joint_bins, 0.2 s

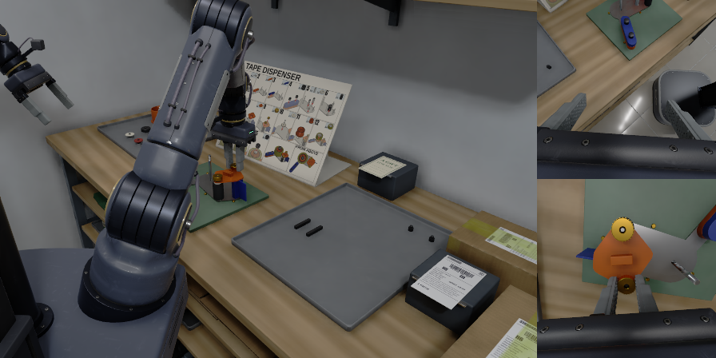R joints 3 36 -5 87 -21 56 -144, 518 -287 88, 0 0 -100, 53 85 0, 24. L joints 17 34 22 73 3 76 -91, 538 172 225, -2 -57 -82, -100 4 0, 110. Torso joints 480. Base. Camera -522 -411 607, 88 3 -47, 3 -100 0

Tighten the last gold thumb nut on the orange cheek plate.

115 130 110 128 141 125 182 28 128 128 128 129 128 127 128 255 129 128 128 128
